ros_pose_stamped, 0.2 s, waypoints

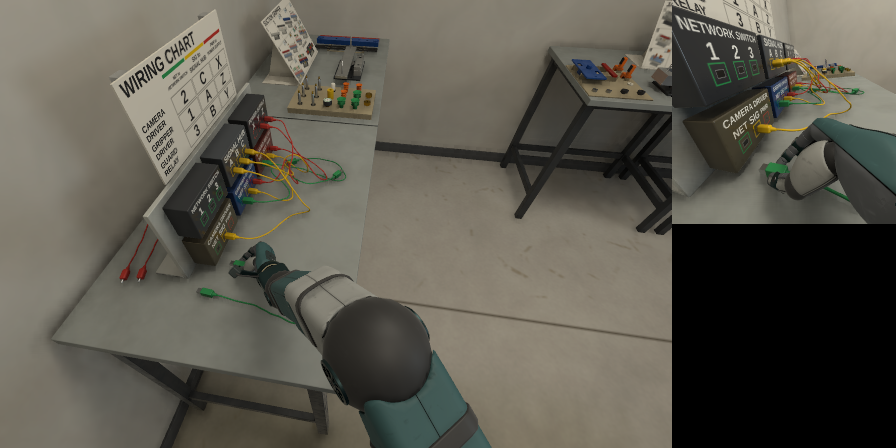R 72 744 24, -50 57 -65, 75 66 0, 3, tips 16 34 124, 16 59 125, 7 46 62. Base. Head 53 49. Camera -12 235 698, 40 52 -75, 79 -61 0
pose: {position: {x: 0.0717, y: 0.7441, z: 0.0244}, orientation: {x: -0.377, y: -0.826, z: -0.173, w: 0.381}}
gripper: {position: 0.0035}
thumb: {thumb_x: 0.0163, thumb_y: 0.0340, thumb_z: 0.1239}
index: {index_x: 0.0159, index_y: 0.0593, index_z: 0.1253}
middle: {middle_x: 0.0069, middle_y: 0.0457, middle_z: 0.0622}
base: {forward: 0.0000, left: 0.0000, turn_left: 0.000}
head: {pan: 0.918, tilt: 0.849}

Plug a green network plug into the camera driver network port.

pose: {position: {x: 0.0707, y: 0.7423, z: 0.0200}, orientation: {x: -0.377, y: -0.827, z: -0.172, w: 0.381}}
gripper: {position: 0.0000}
thumb: {thumb_x: 0.0174, thumb_y: 0.0506, thumb_z: 0.1181}
index: {index_x: 0.0187, index_y: 0.0426, index_z: 0.1182}
middle: {middle_x: 0.0068, middle_y: 0.0457, middle_z: 0.0623}
